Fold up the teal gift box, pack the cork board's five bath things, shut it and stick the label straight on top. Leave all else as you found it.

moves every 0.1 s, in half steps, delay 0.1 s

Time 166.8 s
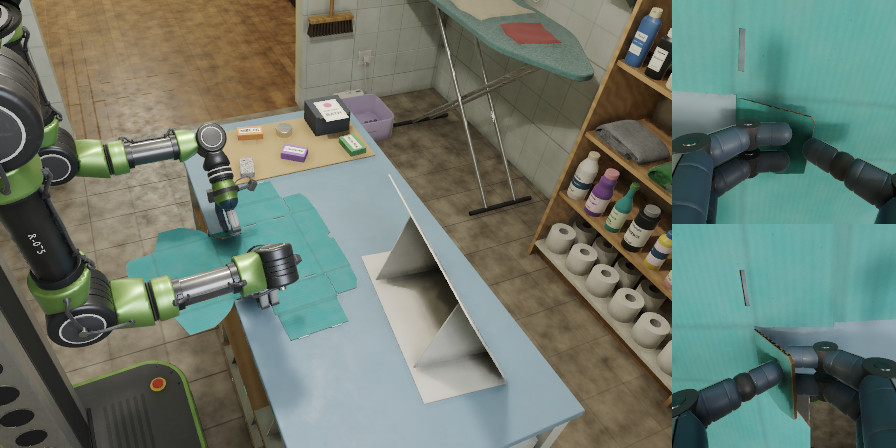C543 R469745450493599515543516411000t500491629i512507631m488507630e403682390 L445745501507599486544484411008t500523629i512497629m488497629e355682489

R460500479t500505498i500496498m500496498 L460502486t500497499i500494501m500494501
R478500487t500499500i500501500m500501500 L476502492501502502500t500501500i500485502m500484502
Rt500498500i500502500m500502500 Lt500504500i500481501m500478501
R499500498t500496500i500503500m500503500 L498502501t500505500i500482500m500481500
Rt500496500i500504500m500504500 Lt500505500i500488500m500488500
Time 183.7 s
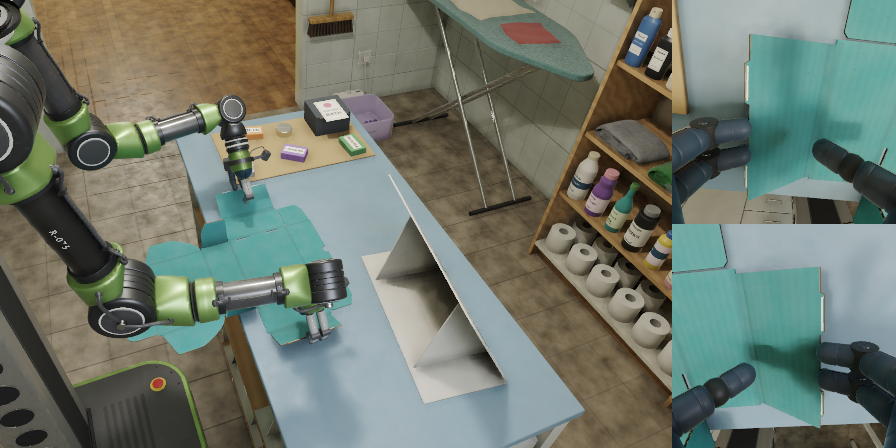C543 R497743431502600498542498409044t500470629i512532631m488532631e421680394 L450744534499600502542502409044t500530630i512468632m488468632e371680500

R479488538471498486500i500490498m500490498 L516488459529500514500i500509497
R477492539471498488500i500491498m500491498 L516492459529500514500m500510498
R478498537474500489500m500491498 L517498461525500514500i500508498
R481502533477500490500 L515502466522500513500
R484506530481500490500i500494500m500494500 L512506471519500510500i500506500m500507500
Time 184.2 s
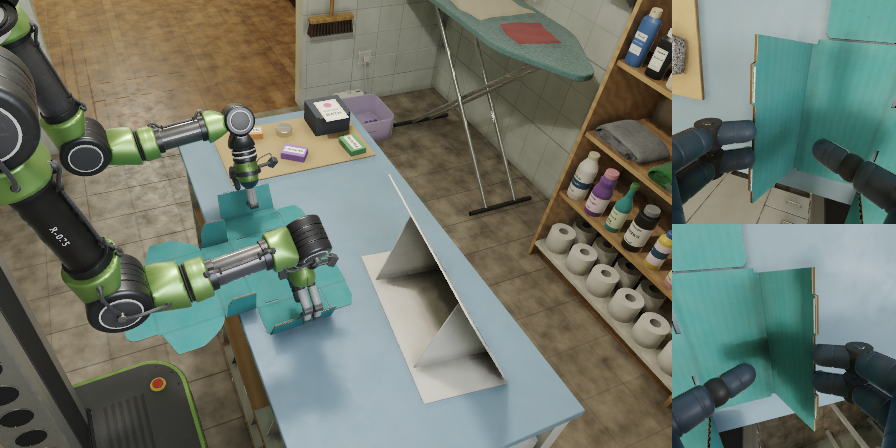C543 R495739437511597476541474412040t500470629i512527629m488527629e418680397 L452740528489596524540527412040t500530630i512473629m488472629e372680496

R488506524484500493500i500496501m500496501 L510506477516500507500
R491496514490500495500i500498502m500498502 L505496485i500503502m500504502
R497482503497500499500i500500502m500500502 L498484494i500501502m500502502
R505476485514500508500i500501502m500501502 L490476513487500494500i500499502m500500502
R515470473529500514500i500503501m500503501 L486472531471500488500i500497501m500498501
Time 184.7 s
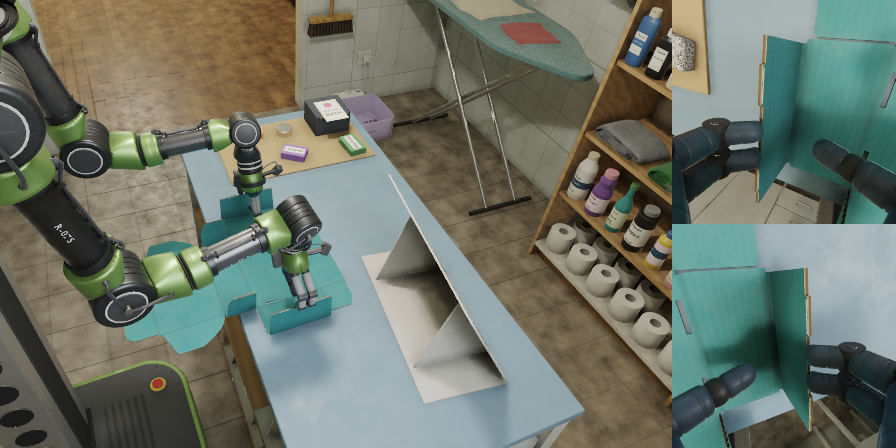C543 R493738441516593466539463416036t500470629i512523630m488524630e418680399 L454738524484593534539537416036t500530630i512477630m488477630e373680495

R541472478540500519500i500504501m500504501 L508472548460500481500i500495501m500495501
R570476498542500520500i500504500m500504500 L540476559457500478500
R591488529542500520500i500503500m500503500 L581488554457500478500m500496500
R597504555543500522500 L607504542457500478500i500498500
R587530569543500522500 L615530524457500478500
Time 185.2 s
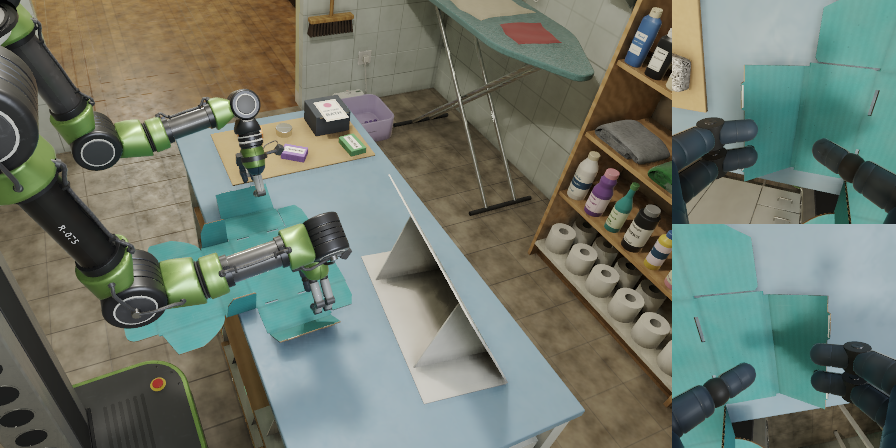C543 R502734440505599490542489410040t500470629i512528630m488528630e427678399 L459734532495599510541511410040t500530630i512472631m488473631e378678502

R573548570542500520500 L602548509460500479500
R543542550530502512500 L566542500471500486500
hold
R500506506
R496500500502500499500
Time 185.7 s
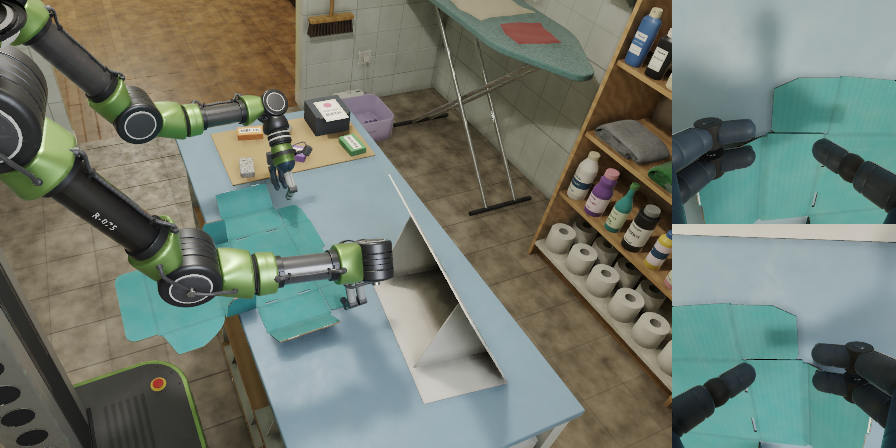C543 R517741452493599515541517411041t500470629i512528630m488528630e446670403 L478741534506599484541483410041t500530630i512471631m488471631e395670514

hold
hold
hold
R499528503514500508500 L507530495486500492500
R496554506526500511500 L511556489473500487500
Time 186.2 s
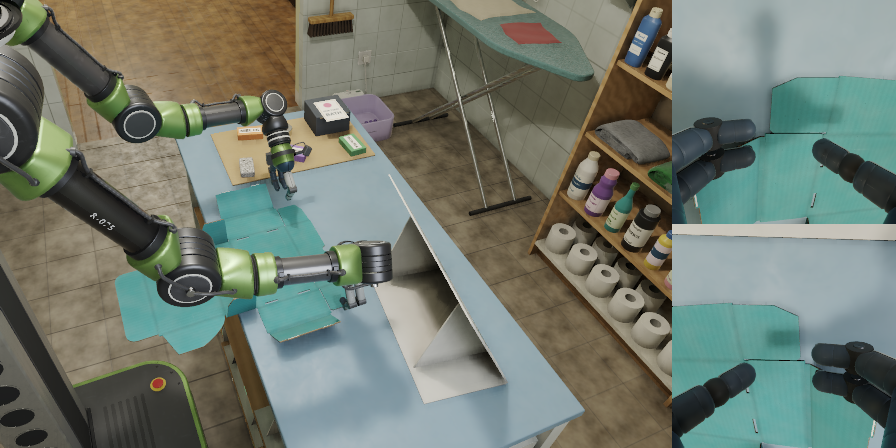C543 R516741452493598516541517411041t500470629i512528630m488528630e447670403 L478741534507599485541483410041t500530630i512471631m488471631e395670514

R494568507526502511500 L508570488473500487500
R494560507516502507500 L506560489
R494538507 L503538490
R492516507 L500516489
R489502511 L500502485
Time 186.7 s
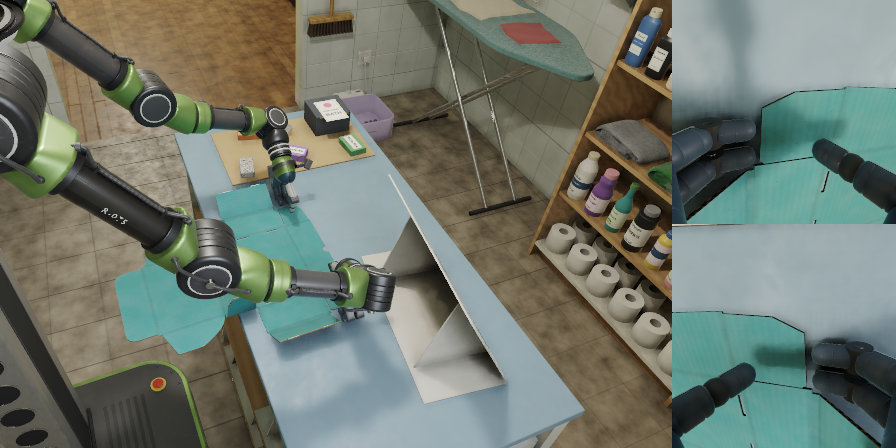C543 R516752454487595528539531413041t500470629i512528630m488528630e455664403 L480753532513595472539469413041t500530630i512471631m488471631e403663521

R486498514 L501500480
R491498514 L503500481
R494498513i500501501m500501501 L503500486m500499501
R497496510497500499500 L502498489503500501500
R497490508495500498500i500498500m500498500 L501492491505500502500
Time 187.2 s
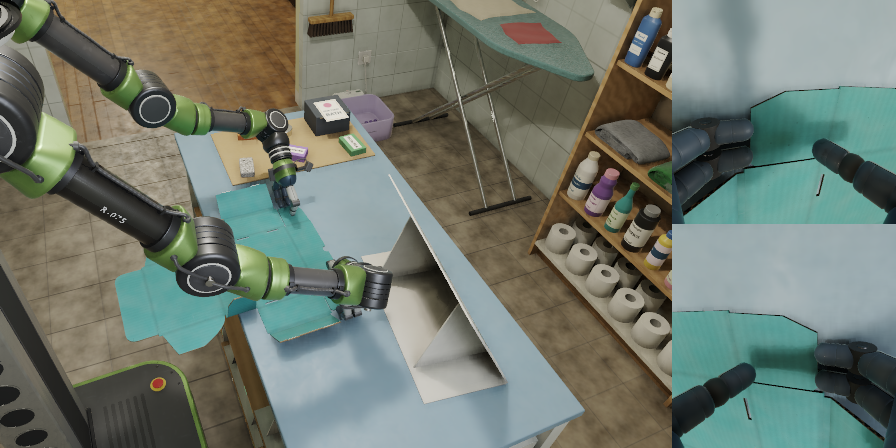C543 R515752456488595528539530413044t500470629i512531631m488531631e455664404 L481752530513595472539470413044t500530630i512469630m488469630e403663520

R496484506490500495500i500496500m500496500 L503486490510500505500i500503500m500503500
R496476506486498492500i500495499m500495499 L502480489514500508500i500505500m500505500
R493470509480500488500i500494499m500494499 L503472486521500509500
R490468513476500488500 L502468482524500512500i500506499m500506499
R488466518471500486500i500493498m500493498 L505464479529500512500i500507498m500507498
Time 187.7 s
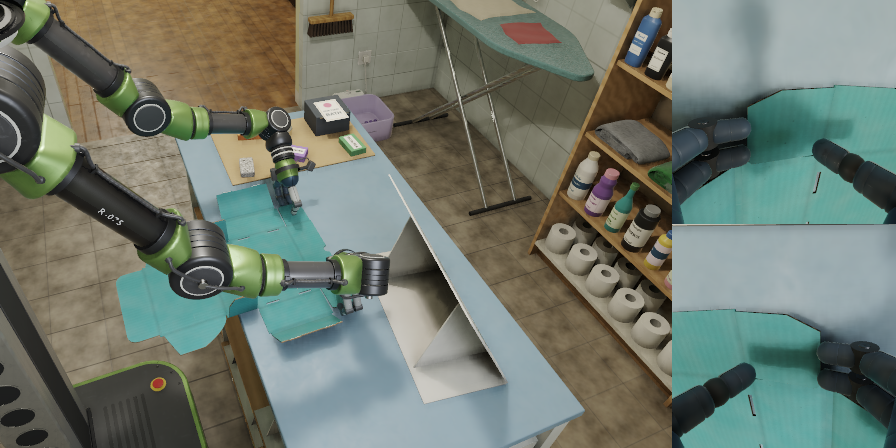C543 R515750457491598520541522411045t500470629i512532632m488532632e450667405 L482750529509598480541478411045t500530630i512467632m488467632e400667515

R486468520469500486500i500493498m500492498 L508464476529500514500i500508498m500508498
R484470526469500486500i500492498 L509468473532500515500i500508498m500508498
R483474528471500486500i500492498m500492498 L511472468532500515500i500508498m500508498
R481476533471500486500 L512478465529500514500i500508498m500508498
R479480534473500487500i500493498m500493498 L513480463527500513500i500508498m500508498
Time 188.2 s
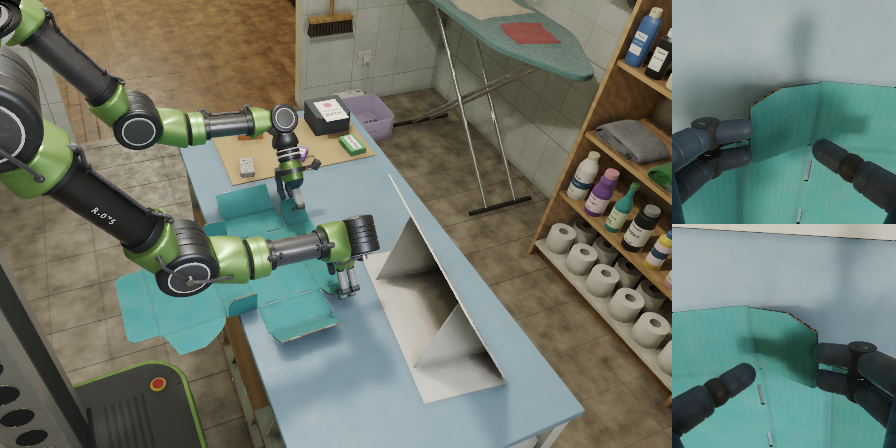C543 R513743460501600498541498409043t500470629i512530631m488530631e443670409 L483743526499600502542502409043t500530630i512470631m488470631e398670507

R478482537482500492500m500493498 L515484462m500508498
R479486534m500494499 L515486462509500505500i500507498
R478490532 L513490463
R481494529m500497500 L514494464
R481498529i500499501m500499501 L512496465i500502501m500503501
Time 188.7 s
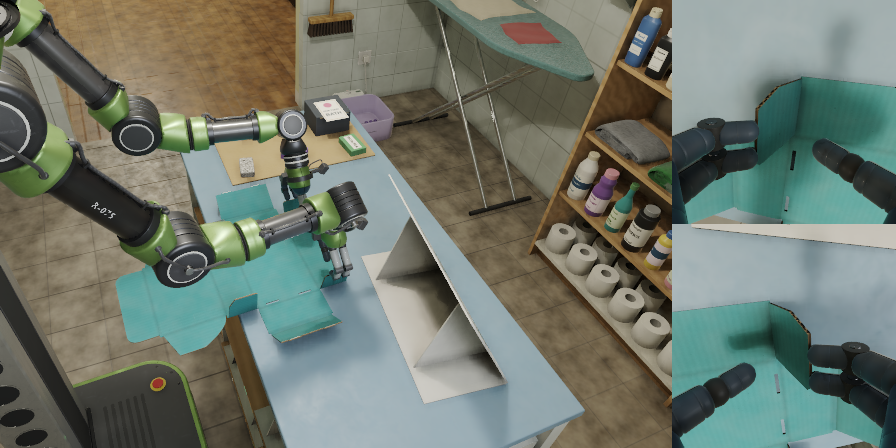C543 R510738467507599486541484410038t500470629i512525629m488525629e441670413 L486739520494599514541516410038t500530630i512475628m488474628e400670503

R481500529i500501502m500501502 L512500465m500501502
R483502528i500502502m500502502 L511500468497500499500i500498503m500499503
R482502526503500503500i500503502m500503502 L508502471495500498500i500497503m500497503
R485506521510500505500i500503502m500503502 L508504476490500495500i500496503m500496503
R487508516516500509500t500504501i500500502m500500502 L505508481484500491500t500496500i500499502m500499502
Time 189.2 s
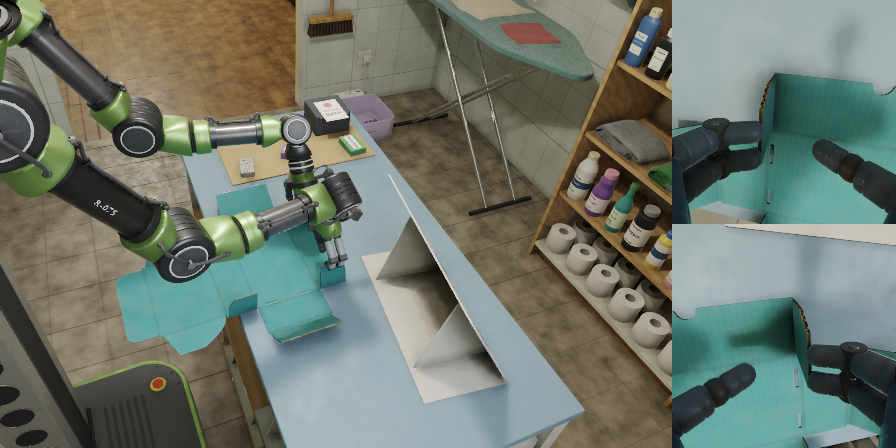C543 R507738473507599486541485410038t500470629i512525629m488525629e440670416 L489738513494599514541515410036t500530630i512476629m488476629e402669501

R491516510523500510500t500504499i500497500m500497500 L501516487479500489500t500496499i500501501m500502501
R491524506527500513500t500509496i500493499m500493499 L500526489473500487500t500492496i500505499m500505499
R494538502530500516500t500515491i500488496m500488496 L498538494469500486500t500487493i500510498m500510498
R497546499533500519500t500516491i500489497m500489497 L497548497464500484500t500485492i500510498m500510498
R498548501540500519500t500497504i500506504m500506504 L497548499460500481500t500502503i500494504m500494504
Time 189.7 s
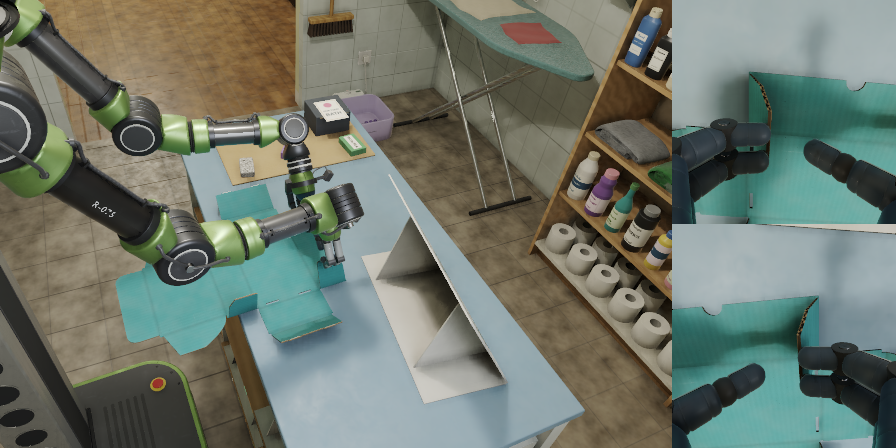C543 R506740476500600501542501409020t500480626i512517627m488517627e441670414 L490740510501600499541499409021t500521626i512483627m488483626e401669503

R498536505542500520500i500510506m500509505 L501536497458500480500t500508506i500491505m500492504
R495538504541500518500t500488508i500513507 L498536494460500479500t500510507i500487506m500490505
R495536504540500519500t500492504i500510504m500506503 L499534492460498481500t500506504i500491504m500494503
R496528501531502514500m500503501 L500528494470498484500t500503501i500493503m500497501
R496518501521502511500m500501500 L499520496479498489500t500499499m500497501
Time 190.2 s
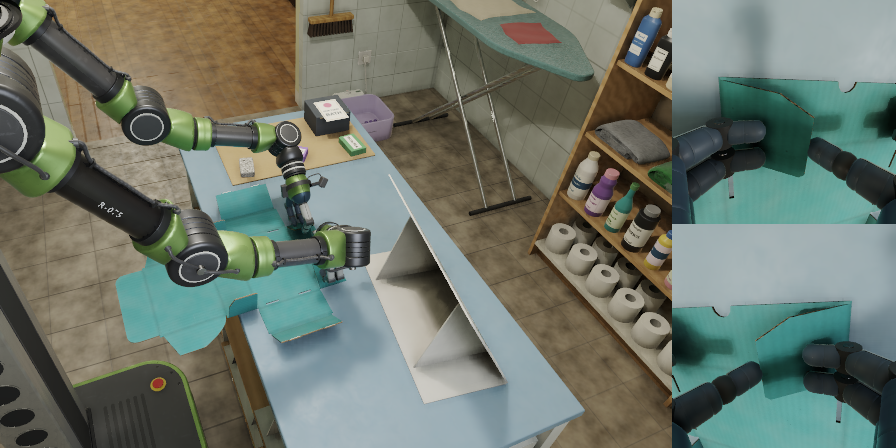C543 R505749478487595529540532414031t500474631i512523631m488522631e448667412 L491749508513595471539468414031t500526631i512477630m488479630e403666509

Rt500502499m500499499 L499506498t500498499m500500499
R496498500503500501500t500503499i500503502 L497498497497500499500i500497502
R494478502490498495500i500502502m500499500 L499478496509502505500t500498499i500498502m500501500
R494452502479498489500i500501502 L500452496521502511500
R498428494471500486500i500500501 L495426504529500514500i500500501
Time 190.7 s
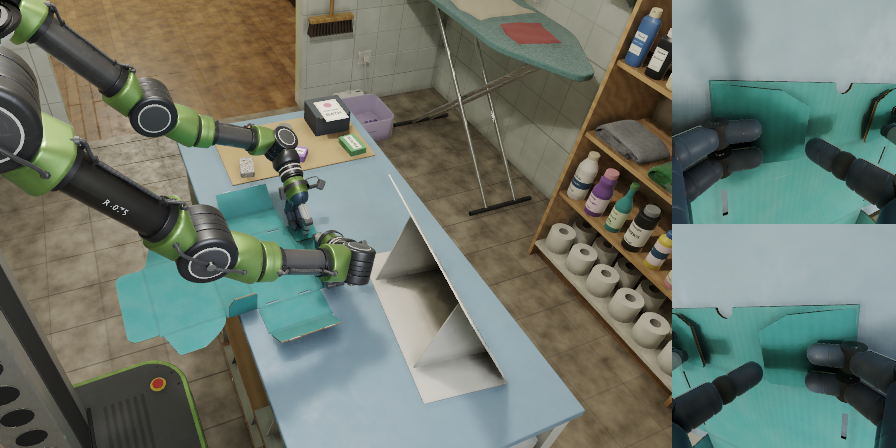C543 R505750478483592537538540417031t500476630i512526632m488523630e451665411 L491750508517591463538459417031t500524630i512475632m488477630e406664512

R503416480471500486500i500498500 L487414516532500515500
R513410463473500487500i500497499 L478408532529498512500i500502499
R523406450476500488500i500497498 L473406547524500512500i500503498
R524424452481500490500i500497498 L475426546519500510500
R515452468 L485454532i500502499
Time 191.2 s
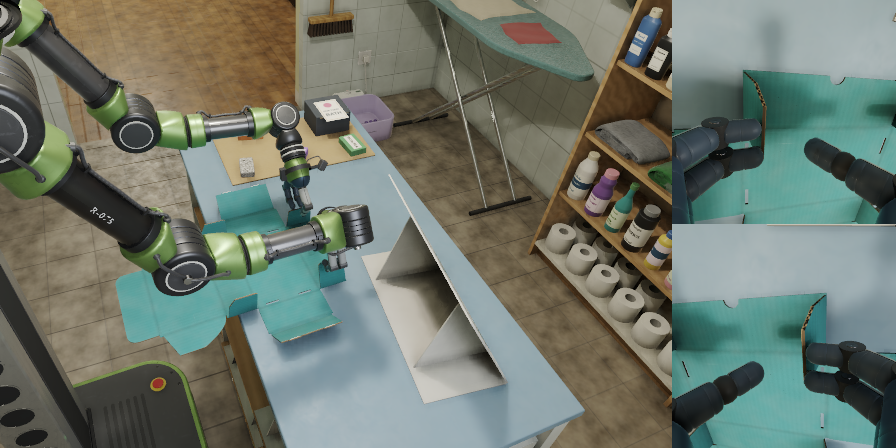C543 R507734473492598518541520411030t500476630i512524632m488522631e442671409 L489734513509598483541481411030t500524629i512475632m488478631e397671506

R505480485493500498500
Li500501500
hold
R498498501500500500500
hold
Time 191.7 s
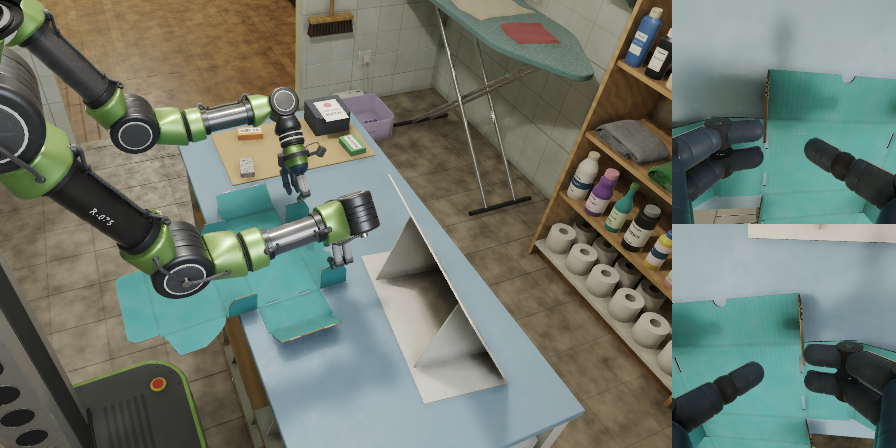C543 R509728469494599512541514410029t500476630i512523631m488522631e441671408 L487728517506599487541486410029t500524629i512477631m488478631e396671506

hold
L497498499
R497498499
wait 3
L497498499t500500501
Lt500507507i500493507m500493507
Lt500524516i500476516m500476516
Lt500541516i500464516m500464516
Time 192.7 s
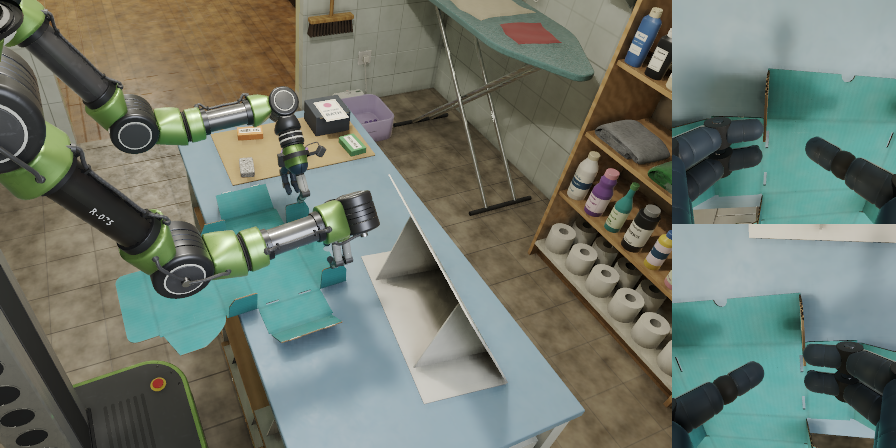C543 R509728469494599512541514410029t500476630i512522631m488522631e441671408 L487728517506599487541486410036t500527633i512474634m488474634e396671506

Lt500543510i500460510m500460510
Lt500529502
Lt500515498i500484499m500484499
Li500492498m500492498
Lm500495499
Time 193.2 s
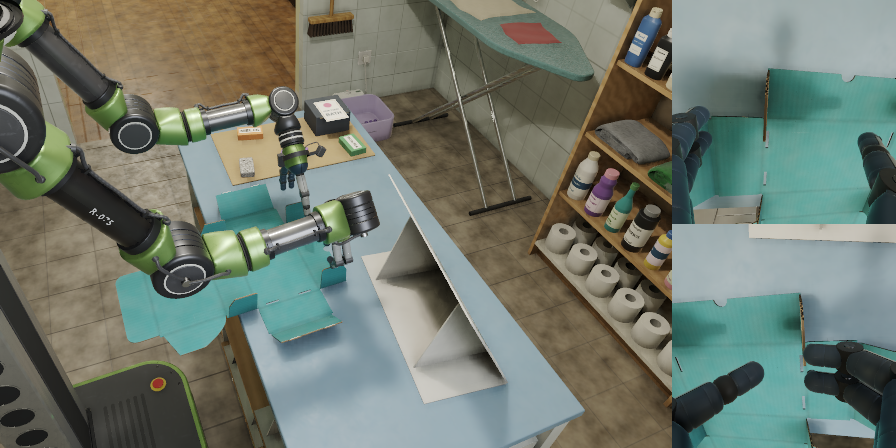C543 R509728469494599512541514410029t500476630i512522631m488522631e441671408 L487728517506599487541486410126t500574646i512430648m488430648e396671506

Ri500500501m500501500
Rt500493507i500507507m500507507
Rt500476515i500523515m500524515
Rt500458516i500536516m500536516
Rt500457509i500540510m500540510
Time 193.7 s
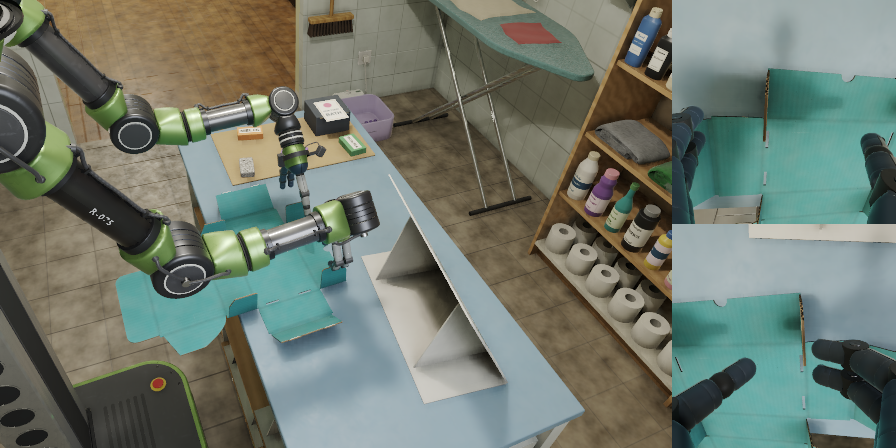C543 R509728469494599512541514410055t500463641i512535641m488536641e441671408 L487728517506599487541486410126t500575646i512426646m488426647e396671506

hold
Rt500485498i500516499m500516499
Rt500495499i500508499m500508499
Ri500505499m500505499
R499498498498500501500t500506500i500496499m500496499 L497498499501500502500t500495500i500506500m500505500
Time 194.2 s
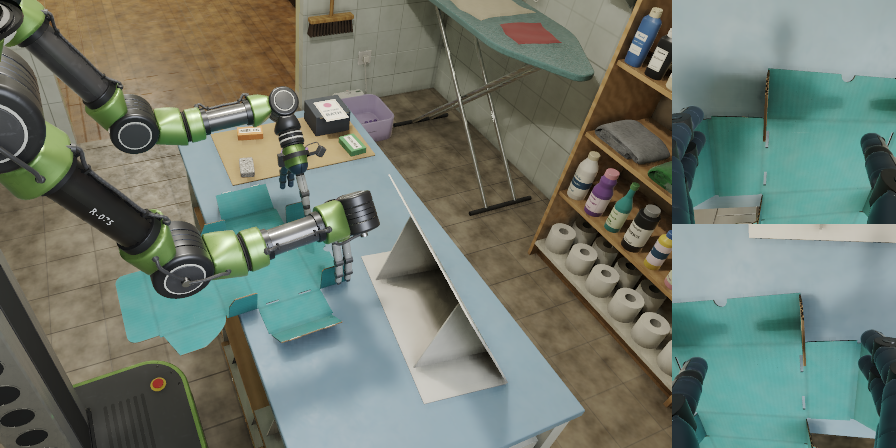C543 R509728469494599512541514410126t500425645i512572647m488572647e441671408 L487728517506599487541486410126t500575646i512426646m488426647e396671506

R502498495491500506500t500512500i500489500m500489500 L497498503500500511500t500488500i500513500m500512500
R506498493483498511500t500512500i500489500m500489500 L497498508502500521500
R509498490478498515500t500511500i500489500m500489500 L498498511502500527500t500489500i500511500m500510500
R511498489474498517500t500511500i500489500m500489500 L500500511503502531500t500489500i500512500m500510500
R511498489474498517500t500511500i500489500m500489500 L500500511503502531500t500489500i500512500m500511500
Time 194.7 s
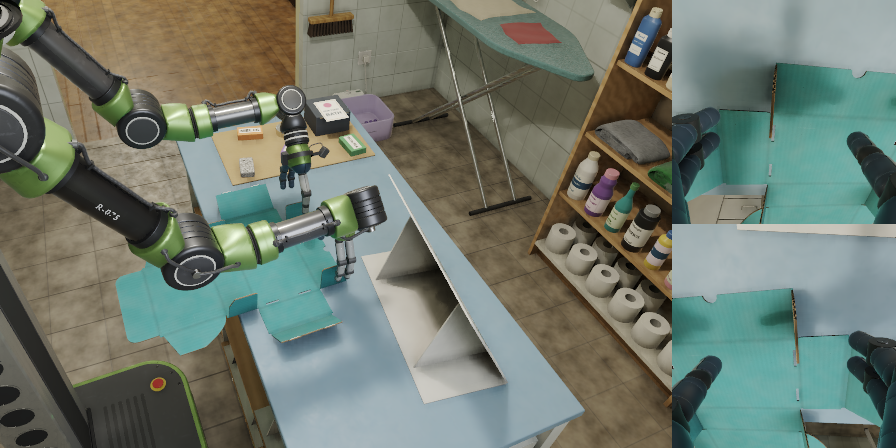C543 R510728468488599504541508409103t500439646i512560647m488560647e445669411 L486728518495599488542492410105t500562646i512441647m488439647e400669508

R507502491476498516500t500511500i500489500m500489500 L499504509503502529500t500490500i500512500m500511500
R504526494485498510500t500511500i500489500m500489500 L498528505t500490500i500512500m500511500
R500550496t500511500i500489500m500489500 L499552503t500489500i500512500m500511500
R497566497t500511500i500489500m500489500 L498568501501500502500t500489500i500512500m500511500
R497562497t500504500i500496500m500495500 L496562500t500496500i500505500m500504500
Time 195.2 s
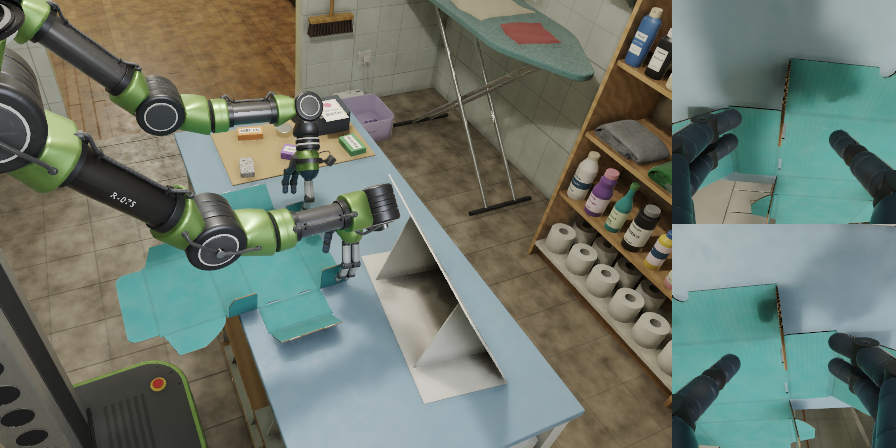C543 R511733466479597491542501409071t500456646i512543647m488543647e454661416 L486734520479597490542500409071t500546646i512459647m488455647e410661511

R497540497t500505500i500495500m500495500 L496540500t500496500i500505500m500505500
Rt500505500i500495500m500495500 L496520500t500495500i500505500m500505500
R497504499
Rt500505500i500495500m500495500 Lt500495500i500505500m500505500
Rt500505500i500494500m500495500 Lt500495500i500505500m500505500
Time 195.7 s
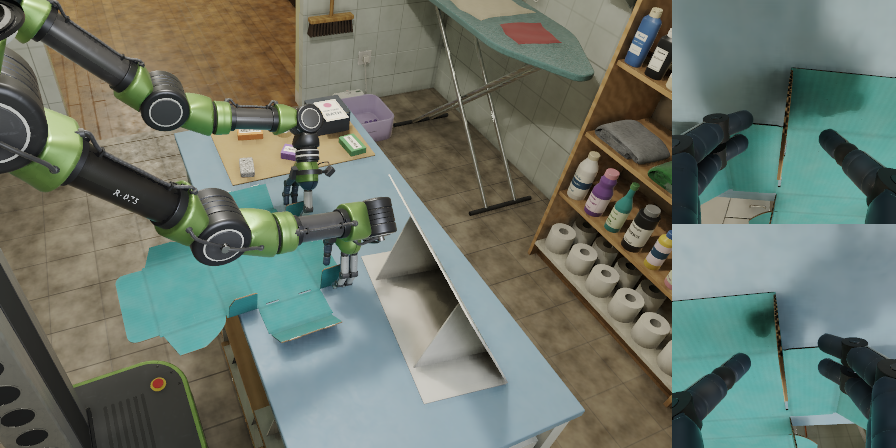C543 R511740466480597491542501409055t500464646i512536647m488536647e456660417 L486741520480597490542500409056t500538646i512467647m488463647e413659512

Rt500505500m500495500 Lt500494500i500505500m500505500
Rt500506500i500494500m500494500 Lt500494500i500505500m500506500
Rt500506500i500494500m500494500 Lt500494500i500505500m500506500
Rt500506500i500494500m500494500 Lt500494500i500505500m500506500
Rt500506500i500494500m500494500 Lt500494500i500505500m500506500
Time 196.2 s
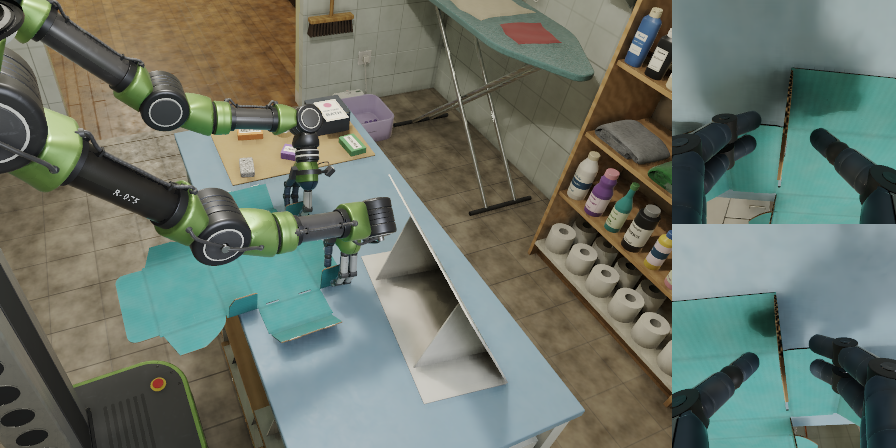C543 R511740466480598491542501409040t500471646i512528647m488528647e456660417 L486741520480597490542500409041t500530646i512473647m488470647e413659512

Rt500506500i500494500m500494500 Lt500494500i500505500m500506500
Rt500506500i500494500m500494500 Lt500494500i500505500m500506500
Rt500506500i500494500m500494500 Lt500494500i500505500m500506500
Rt500506500i500494500m500494500 Lt500493500i500505500m500506500
Rt500506500i500494500m500494500 Lt500493500i500505500m500506500
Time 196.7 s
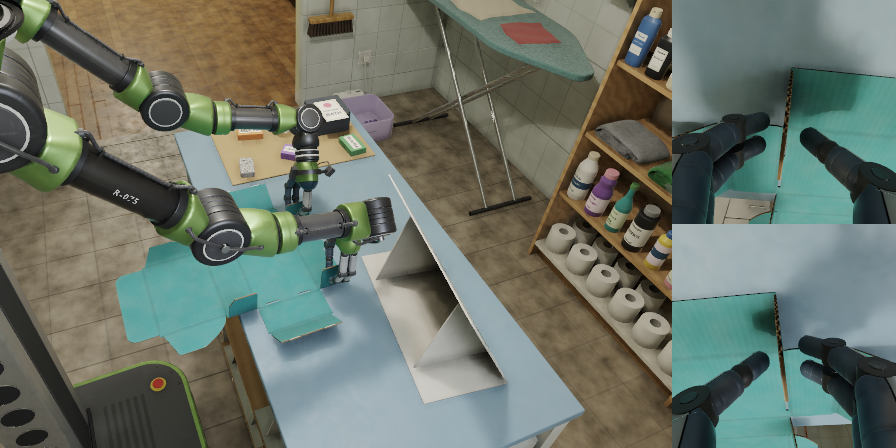C543 R511740466480598491542501409023t500480646i512520647m488520647e456660417 L486741520480597490542500409025t500521646i512480647m488479647e413659512

Rt500506500i500494500m500494500 Lt500493500i500505500m500506500
Rt500506499i500494499m500494499 Lt500493500i500505500m500506500
Rt500506499i500494499m500494499 Lt500493500i500505500m500506500
Rt500506500i500494500m500494500 Lt500493500i500505500m500506500
Ri500495500m500495500 Lt500493500i500505500m500506500
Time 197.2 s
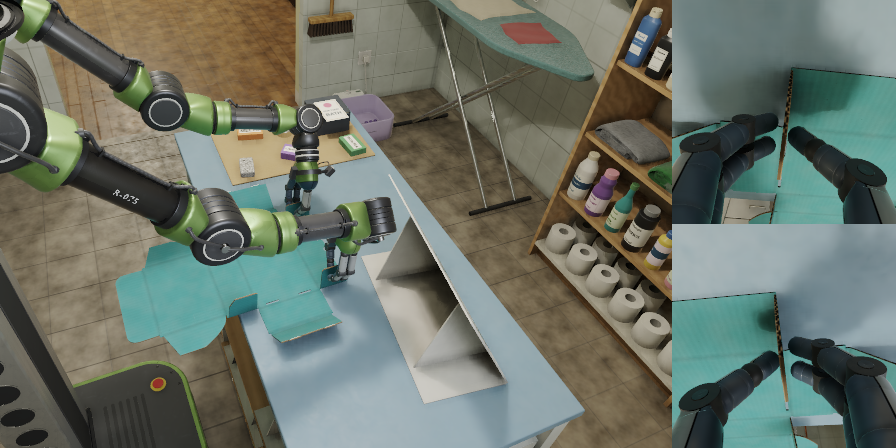C543 R511740466480598491542501409006t500489645i512511647m488512646e456660417 L486741520480597490542500409007t500511646i512487647m488487647e413659512

Rt500504500i500495500m500495500 Lt500495499i500506499m500507499
R497498497501500497500t500501500i500495500m500497500 L497498497501500497500t500498499i500506500m500504499
R490496497507500484500t500513494i500490496m500490496 L491494493508500486500t500491496i500505498m500507497
R478494494512500471500t500524486i500482491m500482491 L482492488514500471500t500479489i500513494m500515493
R465492488521500455500t500531479i500477486m500476486 L469490480523500454500t500470480i500521487m500523487
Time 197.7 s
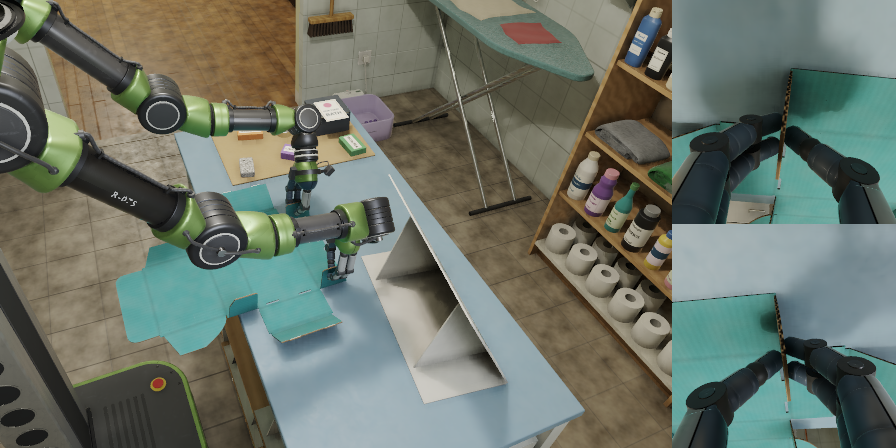C543 R511740466484598493542500409000t500492646i512507647m488508647e455661416 L486741520483598492542500409000t500507646i512491647m488491647e411660511

R456488481528500444500t500529480i500477486m500477487 L459488477527500442500t500469478i500524486m500525486
R450492477534500433500t500529481i500476486m500476487 L451488474532500434500t500470479
R447496475537500425500 L449492473535500426500t500471480i500525486
R447504475538500421500 L449500473538500421500
R447512475538500421500 L450506472538500421500
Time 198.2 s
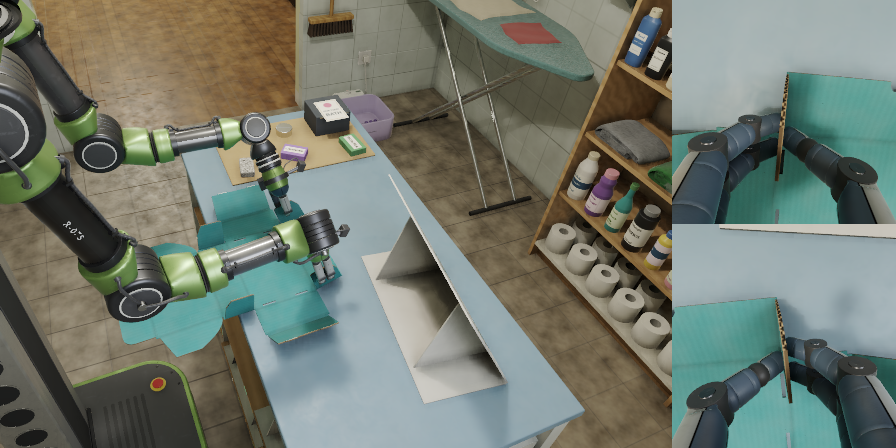C543 R503739463527596513542500409000t500494644i512507647m488507646e424679401 L479739516526596512542500409000t500505645i512491647m488491646e379679498

R450522477537500423500 L451514474537500423500
R453530478533500431500 L454524477533500431500
R459534477522502453500 L457530483524500452500
R467538481 L463534487
R473540485 L472536489
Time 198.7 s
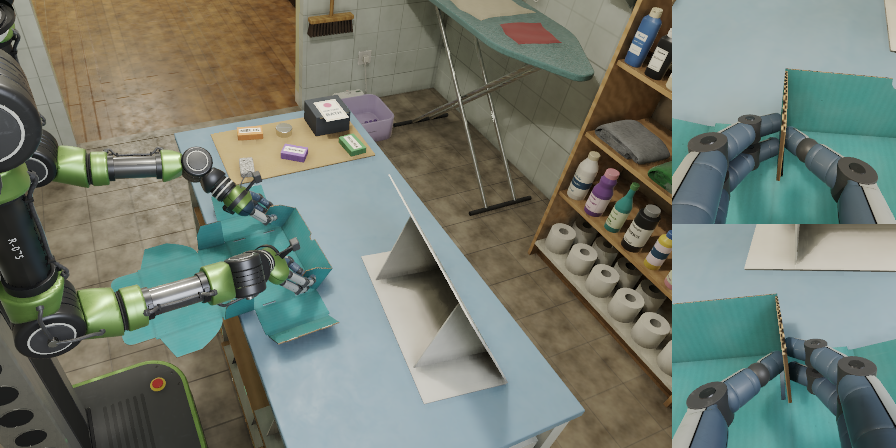C543 R495740459567568530542500409000t500494644i512507646m488507646e394682385 L470741512566568530542500409000t500505645i512492646m488491646e348682487

R479542489 L479538489
R482544492 L482542492
R487538494t500519489i500482491m500481490 L489536494t500480488i500518492m500519491
Rt500505498i500494498m500494497 L495526498t500495498i500505498m500506498
Rt500498500i500501500m500500499 Lt500502501i500499501m500500499
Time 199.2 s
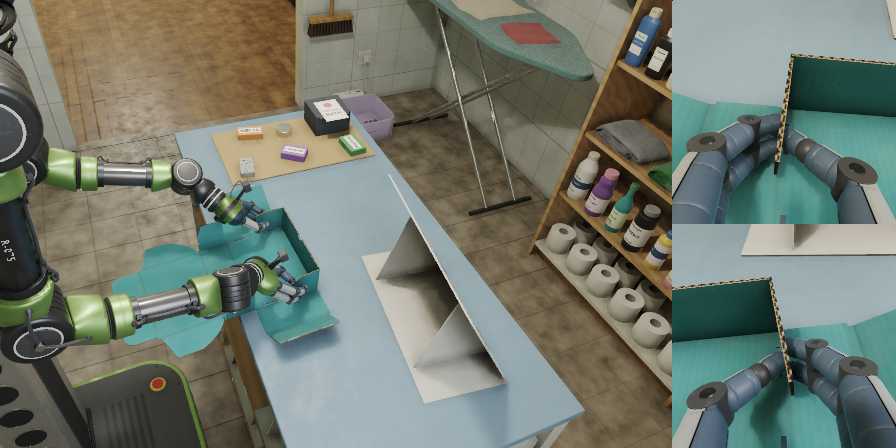C543 R490746457568566531541500409000t500495643i512507646m488509648e390681382 L466746510568566531542500409000t500503644i512491646m488490647e343681485

Rt500497501i500502500m500501499 Lt500503501i500498500m500499499
Rt500496500i500503499m500502499 Lt500504500i500497500m500498499
Rt500496500i500504499m500504499 Lt500505499i500496499m500497499
R500500500t500485501i500514500m500512500 Lt500516500i500486500m500487500
Rt500480502i500519501m500522500 L497500499t500522501i500481500m500477500
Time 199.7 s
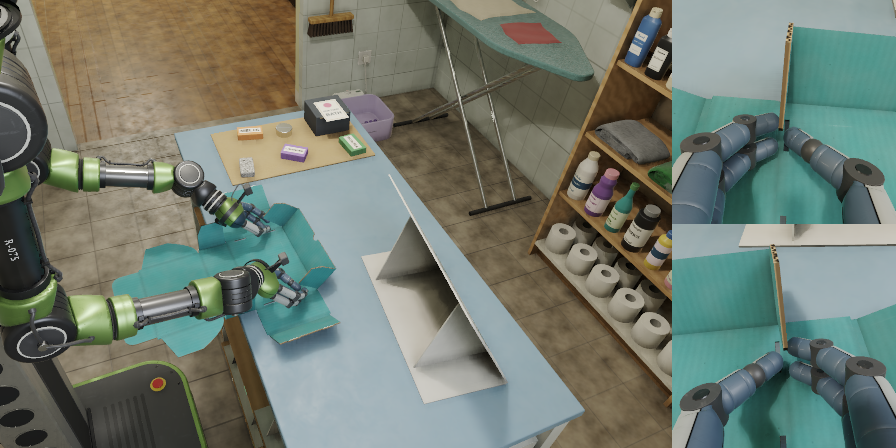C543 R491748457568567531542500409005t500490644i512511646m488512646e390681382 L466748510568567531542500409005t500509644i512487646m488488646e343681486

Rm500523499 Lt500518501i500486500m500475499
Ri500509501m500519499 Lm500479498
Rt500496500i500503500m500510499 Li500498500m500486498
Rm500498501 Lm500497500
R494492496t500493500i500506500m500499501 L495492498t500507500i500493500m500500501
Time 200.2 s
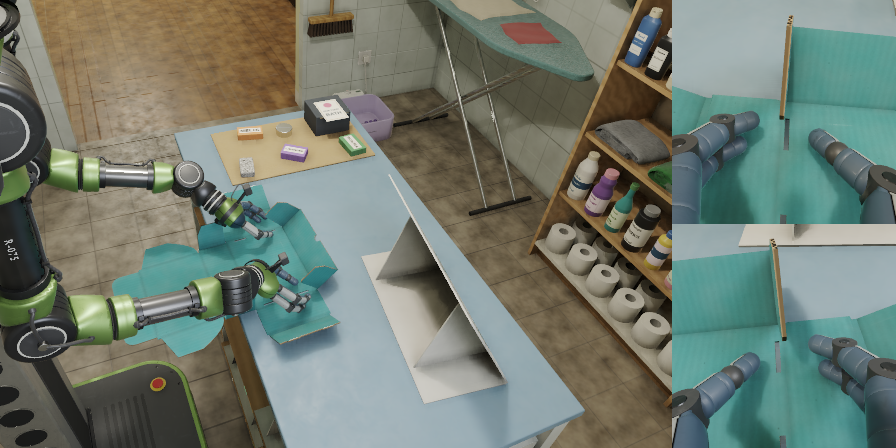C543 R491748457567567531542500409045t500471646i512528647m488537646e391681382 L466748510567567531542500409046t500529645i512472646m488460645e343681486

R480462486t500493500i500507500 L476464492m500504502
R459434471 L450436483
R425432456 L420432465m500503501
R398450443 L394450449
R377480439 L377480439
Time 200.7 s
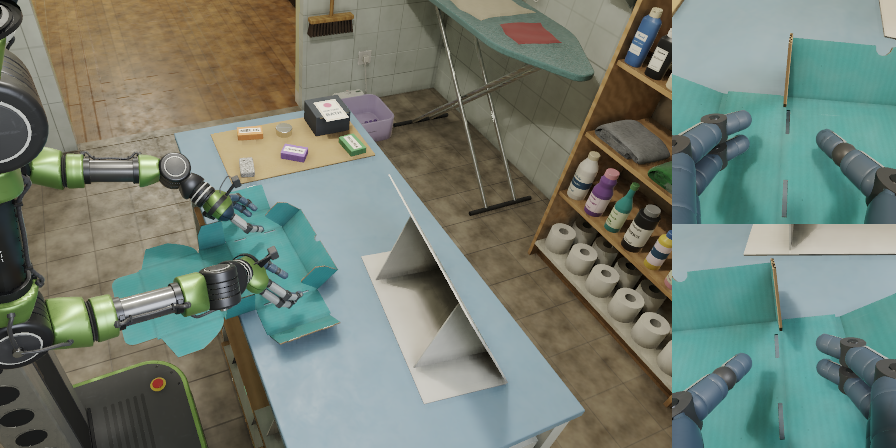C543 R483739453567567531542500409054t500464646i512535647m488535647e383680378 L458740507567567531542500409054t500536645i512465646m488464647e335680483

R376502441t500505500i500495500m500495500 L375500437t500495500i500504500m500505500
R395518451 L394516449
R423524463t500505500i500495500m500495500 L423522463t500495500i500504500m500505500
R457518478t500505500i500494500m500495500 L458518480t500495500i500504500m500505500
Rt500505500i500494500m500495500 Lt500495500i500504500m500505500
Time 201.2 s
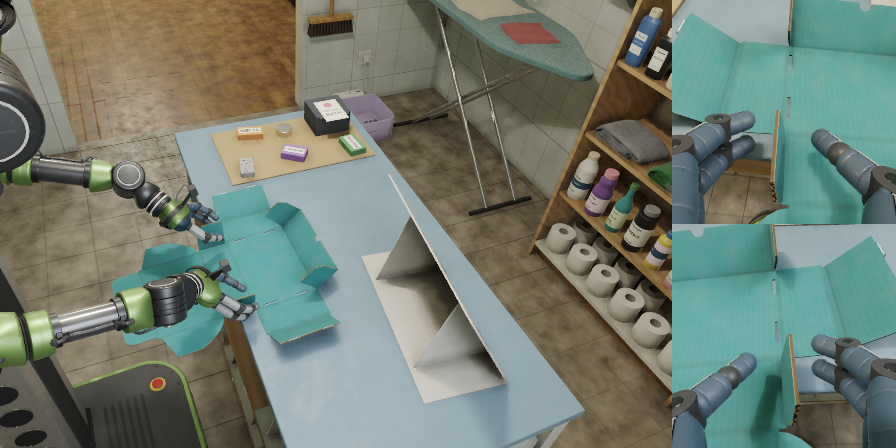C543 R460741442568567531542500409044t500469646i512530647m488530647e365671363 L435741496568567531542500409045t500531645i512469646m488469647e312671481

Rt500505500i500494500m500495500 Lt500495500i500504500m500505500
Rt500505500i500494500m500495500 L500502500t500495500i500504500m500505500
Rt500505500i500494500m500495500 Lt500495500i500504500m500505500
Rt500505500i500494500m500495500 Lt500495500i500504500m500505500
Rt500505500i500494500m500495500 Lt500495500i500504500m500505500
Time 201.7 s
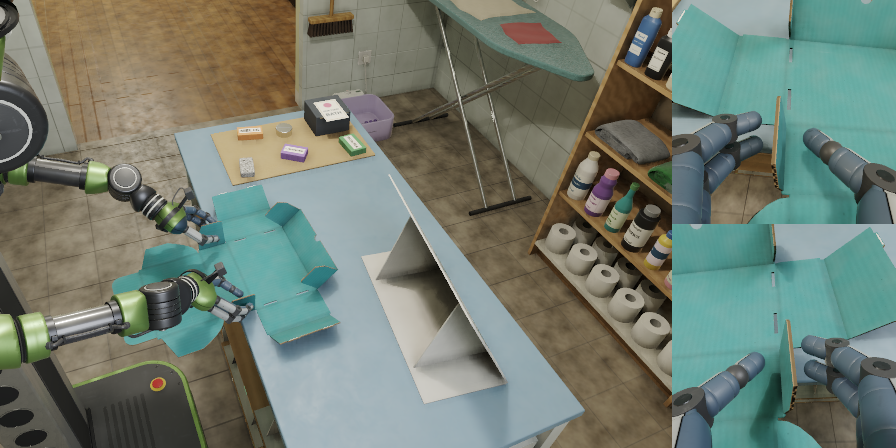C543 R460741442568567531542500409030t500476646i512522647m488523647e365670363 L434741496568567531542500409032t500524645i512474646m488476647e311671482

Rt500505500i500494500m500495500 Lt500495500i500504500m500505500
Rt500505500i500494500m500495500 Lt500495500i500504500m500505500
Rt500505500i500494500m500495500 Lt500495500i500504500m500505500
Rt500505500i500494500m500495500 Lt500495500i500504500m500505500
Rt500505500i500494500m500495500 Lt500495500i500504500m500505500
